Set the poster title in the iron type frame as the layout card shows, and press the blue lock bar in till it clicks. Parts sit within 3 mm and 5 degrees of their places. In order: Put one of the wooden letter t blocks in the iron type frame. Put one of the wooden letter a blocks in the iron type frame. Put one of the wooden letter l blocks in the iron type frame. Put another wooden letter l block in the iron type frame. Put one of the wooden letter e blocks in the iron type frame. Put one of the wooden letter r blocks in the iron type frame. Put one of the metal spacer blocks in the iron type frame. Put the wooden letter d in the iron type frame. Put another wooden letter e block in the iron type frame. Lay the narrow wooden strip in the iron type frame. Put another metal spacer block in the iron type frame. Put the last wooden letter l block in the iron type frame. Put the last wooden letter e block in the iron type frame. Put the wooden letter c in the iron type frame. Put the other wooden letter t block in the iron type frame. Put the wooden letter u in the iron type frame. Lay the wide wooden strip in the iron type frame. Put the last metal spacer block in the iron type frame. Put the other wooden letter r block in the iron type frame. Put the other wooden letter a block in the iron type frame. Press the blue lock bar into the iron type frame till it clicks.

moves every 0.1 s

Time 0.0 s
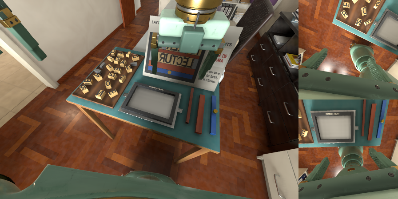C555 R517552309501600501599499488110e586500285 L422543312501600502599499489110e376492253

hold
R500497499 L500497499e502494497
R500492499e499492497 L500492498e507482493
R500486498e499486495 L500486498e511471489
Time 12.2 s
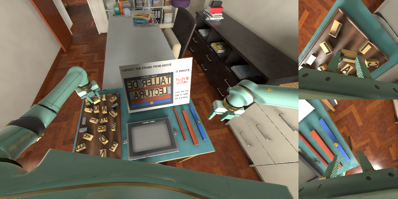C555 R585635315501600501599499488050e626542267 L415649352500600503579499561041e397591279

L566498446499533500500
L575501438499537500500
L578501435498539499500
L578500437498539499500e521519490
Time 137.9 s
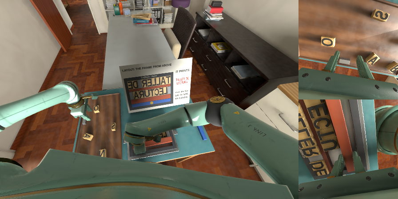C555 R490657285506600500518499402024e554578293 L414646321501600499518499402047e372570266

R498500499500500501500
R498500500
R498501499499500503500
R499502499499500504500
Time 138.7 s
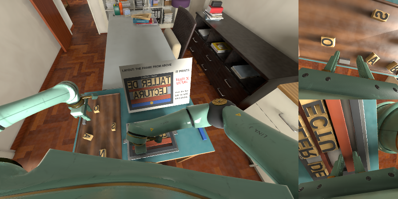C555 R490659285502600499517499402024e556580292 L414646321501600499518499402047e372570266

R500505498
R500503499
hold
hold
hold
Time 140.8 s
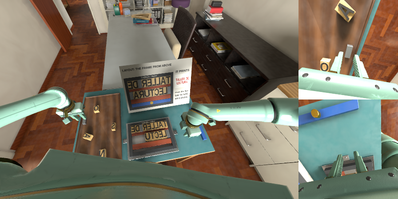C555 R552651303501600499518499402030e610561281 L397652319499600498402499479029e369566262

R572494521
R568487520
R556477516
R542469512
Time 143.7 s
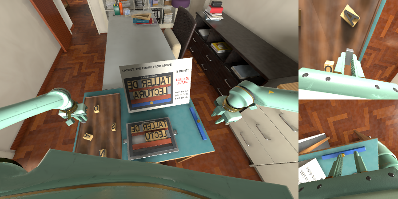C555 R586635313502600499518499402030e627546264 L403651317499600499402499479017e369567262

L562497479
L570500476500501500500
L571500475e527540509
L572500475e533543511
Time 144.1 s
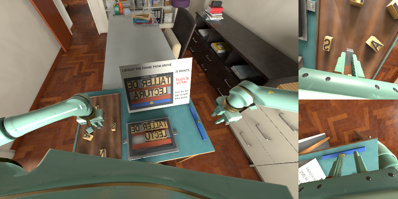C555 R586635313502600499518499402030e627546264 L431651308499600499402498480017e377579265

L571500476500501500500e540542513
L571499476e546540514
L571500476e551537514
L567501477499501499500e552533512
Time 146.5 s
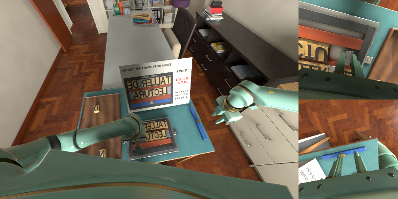C555 R586634313502600499518499402030e627545264 L479661292499600499402499482017e411605271

L500500500500500500506
hold
L497499499500500501500
hold
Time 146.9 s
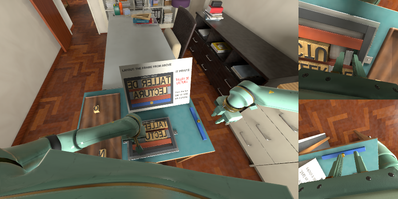C555 R586634313502600499518499402030e627546264 L479661292499600499402499482023e412605271

L500495500
L500490500
L496483498500501500500
L488479495500503500500
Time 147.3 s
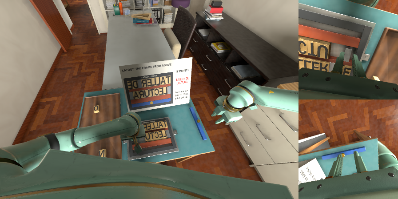C555 R586634313502600499518499402030e627546264 L477656291499600499402499483023e410604271

L471481490500506500500
L453487485500509500500e454480486
L439494480499513500500e441469476
L431498477499515501530
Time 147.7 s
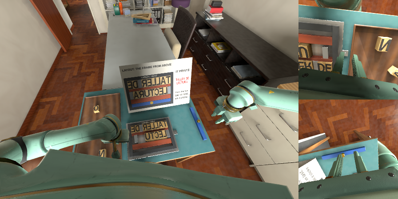C555 R586635313502600499518499402030e627546264 L457651285499600499400499497023e393596266

L428500476500515501500
L428500476500515500500
L429500478500515500500
L431500479500515500500
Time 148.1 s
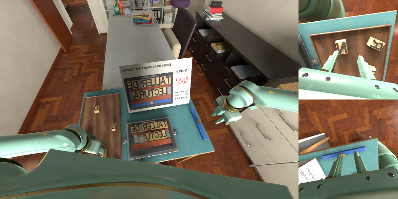C555 R586635313502600499518499402030e627546264 L427651276498600500402498519053e369569257

L440500480500513500500
L453500484499510500500
L472501489499506500500
L487502494500503500500
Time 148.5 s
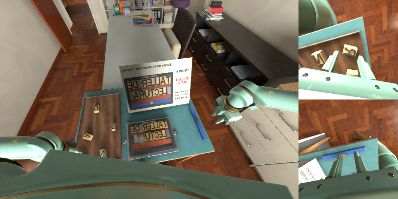C555 R586635313502600499517499402030e627546264 L410652270498600499405499532053e362547255

L496502498
hold
hold
hold
L500503500
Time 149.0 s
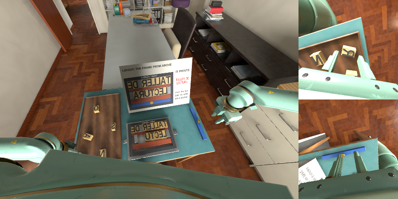C555 R586635313502600499518499402030e627546264 L410652270498600500405499532053e362546255

L499507499
L499513499
L499517500
L499515500
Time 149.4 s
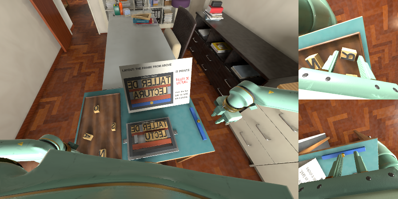C555 R586635313502600499518499402030e627546264 L410658270498600499405499532053e363551254

L499509500
hold
L500500500500500500460
L500500500500500500460
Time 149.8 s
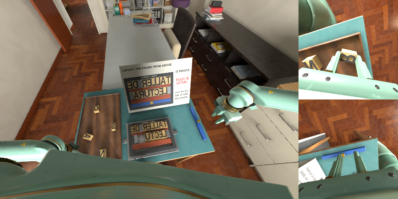C555 R586635313502600499518499402030e627546264 L409660270498600499405499532041e363553254

L500500500500500500460
hold
L500499499
L500495499
L500490499
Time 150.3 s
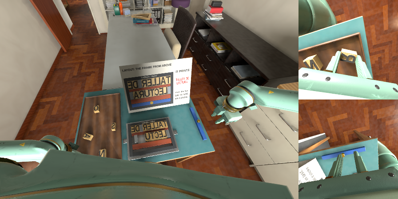C555 R586635313502600499518499402030e627546264 L409658270498600499405499532041e363552254

L501482500
L504476501500501500500
L515478505500506500500
L530484509500512500500
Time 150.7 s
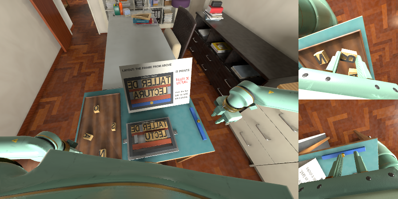C555 R586635313502600499518499402030e627546264 L414650271498600500407499537041e362547255

L548492515500519500500
L562497519500524500500
L570499521500528500500
L571499522500529500500
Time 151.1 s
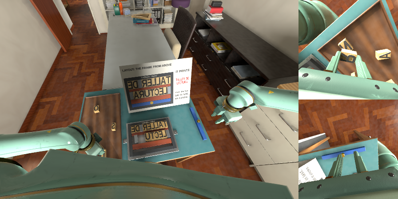C555 R586635313502600499518499402030e627546264 L439649280499600500426499567041e371573258

L571499522500529500500
L572499522500528500500
L572499522501528500500
L570500521501528500500
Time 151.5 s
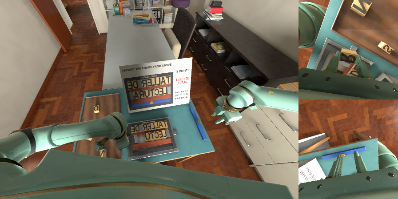C555 R586635313502600499518499402030e627546264 L470649290498600501460499591041e397596273

L559502517501523500500
L545505513500518499500e545512517
L527507508500510499500e526508505
L511509503500504499500
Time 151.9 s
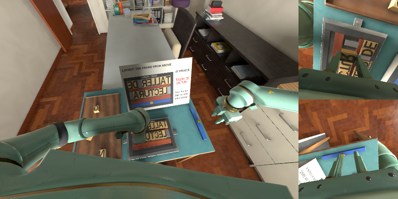C555 R586635313502600499518499402030e627546264 L486651295498600501481499598041e416601282

L502506501
L500503500
hold
L500500499500500500500
hold
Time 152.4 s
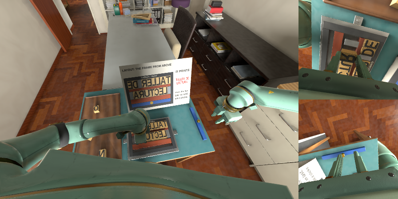C555 R586635313502600499518499402030e627546264 L487652295498600501481499598041e417602281

hold
L499502499
L499505499
L499511500
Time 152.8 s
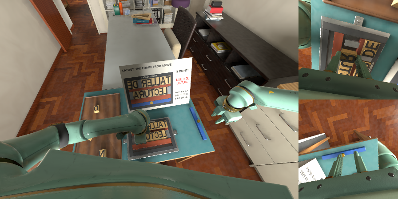C555 R586635313502600499518499402030e627546264 L487654295498600501481499598041e417602280

L498514500
L496512499
L493508499
L489503498
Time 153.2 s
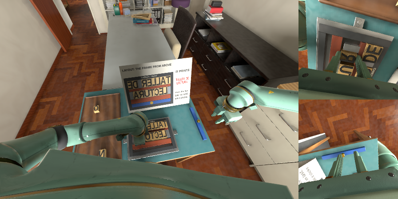C555 R586635313502600499518499402030e627546264 L485658295498600501481499598041e415603279

L486501498
L489500499
L494500499
L500499500
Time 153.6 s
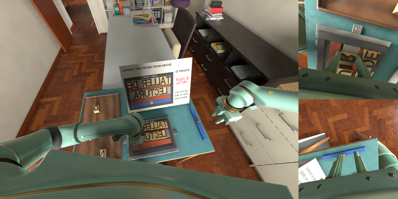C555 R586635313502600499518499402030e627546264 L481659294499600501481499598041e411601277

L503500501
L509500502
L514499503
L516499503
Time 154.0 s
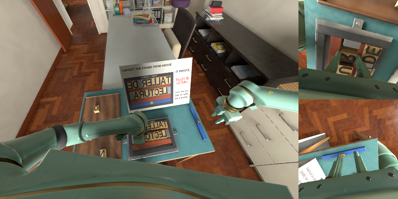C555 R586635313502600499517499402030e627546264 L485659296498600501481499598041e415602279

L514500502
L508500502
L503500501
L501499500
hold
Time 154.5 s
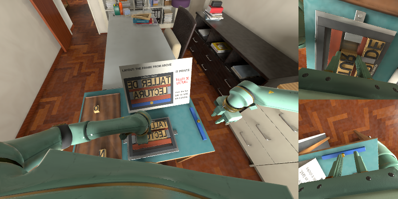C555 R586635313502600499518499402030e627546264 L488659296498600501481499598041e419603280

hold
L500500500
L500500500500500500514
L500500500500500500506
hold
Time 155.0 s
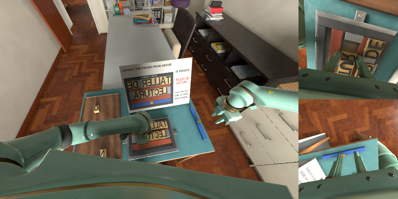C555 R586635313502600499518499402030e627546265 L489659296498600501481499598047e419603280

hold
L500499500
L500495499e500501498
L498490499
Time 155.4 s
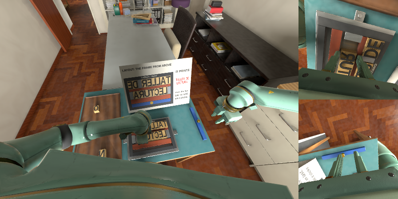C555 R586635313502600499518499402030e627546264 L488657296498600501481499598047e419603280

L493485499500498500500
L485482501500494500500
L467486501500486500500
L448493501500478500500
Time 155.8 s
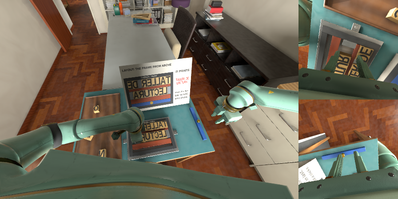C555 R586635313501600499518499402030e627546264 L478651296499600501468499595047e412600280

L434498501500472500500e441481476
L427500501500469500506e438473471
L425500501499468501500e440464470
L425500501499469501500
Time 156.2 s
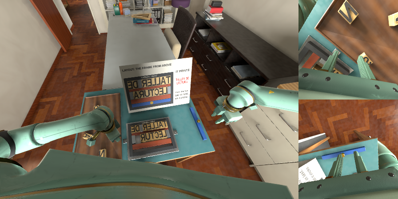C555 R586635313502600499518499402030e627546264 L448651296498600500430499571053e387589269

L425501501500469500500
L426501501500469500500
L432500502500472501500
L442500502500476501500
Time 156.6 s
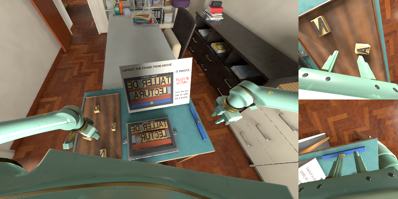C555 R586635313502600499518499402030e627546264 L419652296498600499407499536053e369567259

L462501501500484500500
L479502500500491500500
L491502499
hold
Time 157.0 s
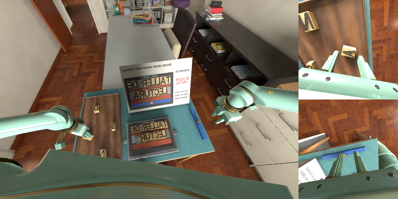C555 R586635313502600499518499402030e627546264 L410652296498600499403499525053e365558258

L500500499500500500500
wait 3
L500503500
L499507500
L499513500
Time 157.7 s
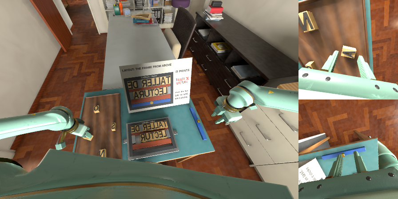C555 R586635313502600499518499402030e627546264 L410654296499600499403499525053e365559258

L499517500
L500515499
L499509500
hold
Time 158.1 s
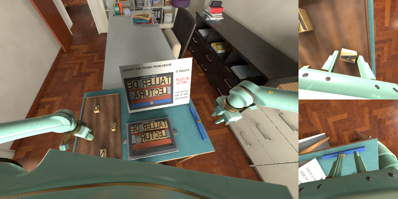C555 R586635313502600499518499402030e627546264 L410660296499600499403499525053e367563257

L500500500501500500460
L500499499501500500460
L500500499500500500460
L500500500500500500490
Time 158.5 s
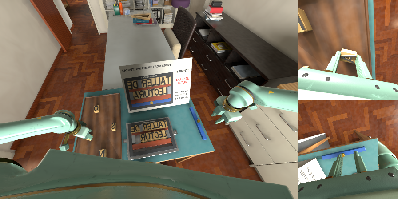C555 R586635313502600499518499402030e627546264 L410660295499600499403499525041e367563257

L500499501500500500490
L500495500500500500490
L500490500
L501482500500499500500
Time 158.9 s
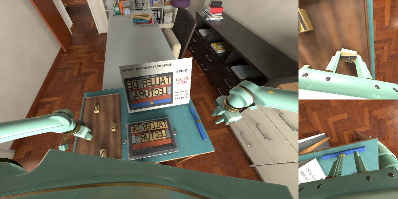C555 R586635313502600499518499402030e627546264 L410658296499600499403499525041e366561257

L504476499500497500500
L514478499501489500500
L526484499501480500500
L542492499502467500500
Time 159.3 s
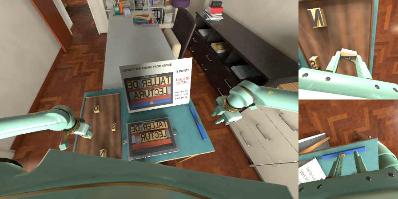C555 R586635313502600499518499402030e627546264 L415649295499600500400499509041e366559258

L554497499504457500500
L560500498505452501500
L561500498504450502500
L562500497504449503500e556567510
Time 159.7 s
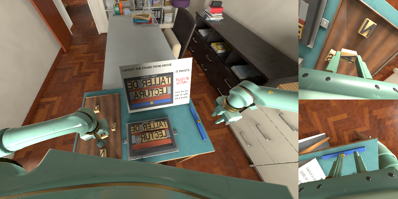C555 R586635313502600499518499402030e627546264 L440649294496600504416499446041e378583261

L562500497503449504500e565561511
L562500497503449504500e572552513
L562499496502450504500e572538517
L558499496501453504500e561517532
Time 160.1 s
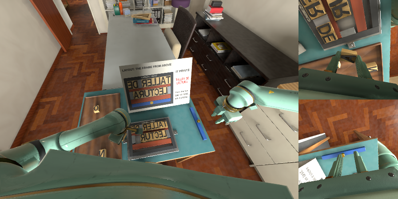C555 R586634313502600499518499402030e627546264 L467649292488599502473498404041e407604267

L550500496501459504500e546497546
R500500500 L533504497501471503500e528491537
L518508498500482501500e515496516
L507507498
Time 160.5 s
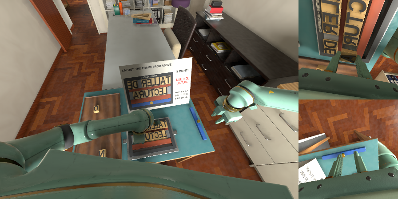C555 R586635313502600499518499402030e627546264 L483651291484599497516499401041e421603280

L501504499
hold
L499500500500499500500
hold
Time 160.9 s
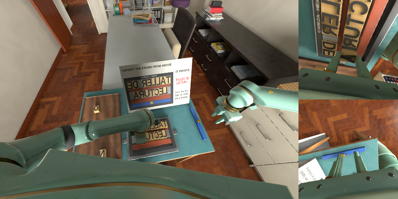C555 R586635313502600499518499402030e627546264 L484652291484599496518499402041e422604280

hold
L500502500
L501505500
L501507499
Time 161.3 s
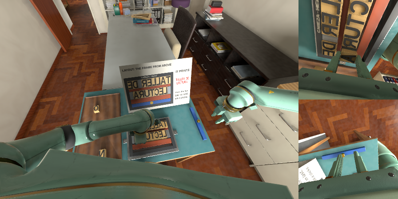C555 R586635313502600499518499402030e627546264 L484653291484599496519499402041e422604279

L501508499
L501505499
L502502500
L502500500500500499500
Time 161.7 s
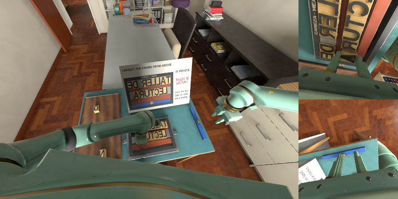C555 R586635313502600499518499402030e627546264 L485655291484599496519499402041e423605278

L502500500501500497500
L500502500502500492500
L499504500502500487500
L499503501502500488500
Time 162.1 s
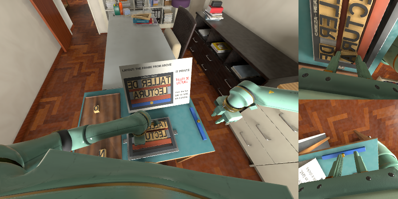C555 R586635313502600499518499402030e627546264 L485656291494600498519499402041e418605275

L500502501502500492500
L499504501
L499506501500500499500
L499505501
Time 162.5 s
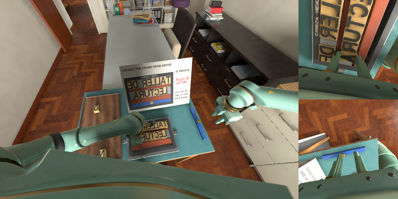C555 R586635313502600499518499402030e627546264 L484658291501600499519499402041e414605273

L499503501
hold
hold
L500500499
hold
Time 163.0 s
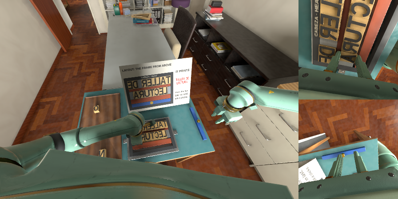C555 R586635313502600499518499402030e627546264 L484659292501600499519499402041e414605272

R499500500500500500504 L500500500500500500514
R496501502 L500500500500500500506
R491505505 L500499500
R481515512 L499495502
